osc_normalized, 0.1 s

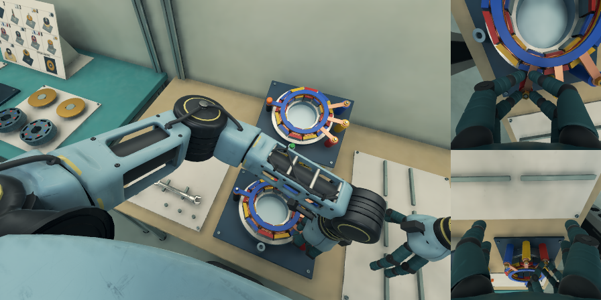R 351 -291 987, 0 26 -97, -100 1 0, 112, tips 19 -66 132, 19 66 131, -19 66 131, -19 -66 131. L 298 -119 966, 2 9 -100, 97 -25 0, 3, tips 19 11 130, 19 -8 129, -19 -13 131, -19 13 130. Base. Camera 119 24 1530, 51 21 -83, 38 -93 0

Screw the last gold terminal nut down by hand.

[0.000, 0.000, 0.000, 0.000, 0.000, 0.000, -1.00, 0.000, 0.000, 0.000, 0.000, 0.000, 0.000, 0.000, 0.000, 0.000, 0.000, 0.000, 0.000, 0.010, -0.008, -0.001, 0.001, 0.000, -0.117, 0.95, 0.000, 0.000, 0.000, 0.000, 0.000, 0.000, 0.000, 0.000, 0.000, 0.000, 0.000, 0.000, 0.000, 0.000, 0.000]
